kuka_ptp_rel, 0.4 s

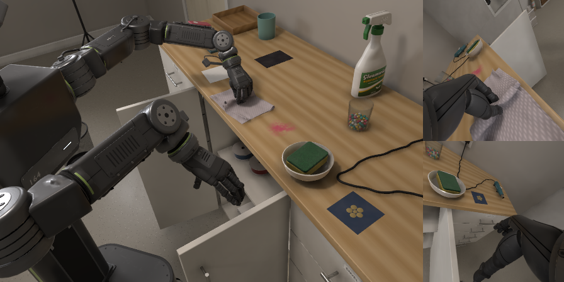R joints 103 16 -95 96 -115 81 -97, 548 26 1015, 0 0 -100, 100 0 0, 81, tips 13 -10 103, 18 89 104, 3 90 105, -11 90 102, -24 88 86. L joints 105 92 -117 83 125 -58 -64, 433 518 896, 0 0 -100, -74 67 0, 0, tips 12 -28 106, 18 -41 105, 3 -41 106, -11 -38 102, -24 -40 92. Torso joints 679. Camera 773 -417 1562, -35 69 -64, 93 35 -13

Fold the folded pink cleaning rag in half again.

R: PTP_REL {A1 0.00, A2 0.15, A3 0.00, A4 0.18, A5 -0.03, A6 -0.01, A7 0.05}
L: PTP_REL {A1 3.31, A2 -2.61, A3 6.25, A4 -1.26, A5 -3.38, A6 -7.52, A7 6.77}
L: GRIP(0.0)
